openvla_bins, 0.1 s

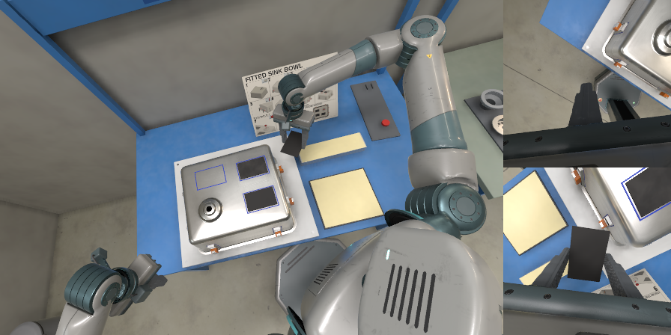R 163 -98 909, 17 49 85, -87 -33 36, 69. L -259 325 678, 13 39 91, 59 -77 24, 0. Base. Camera 1018, -13 -39 -91

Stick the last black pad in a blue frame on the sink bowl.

108 132 125 131 135 141 117 128 128 128 128 128 128 0 128 128 128
